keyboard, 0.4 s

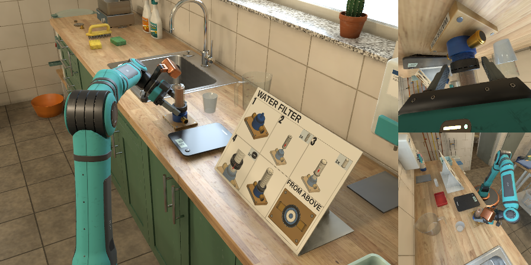R -72 707 1418, 79 57 -21, 26 0 97, 76. Base. Camera 771, 0 50 87, 100 0 0

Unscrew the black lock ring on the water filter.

> e8
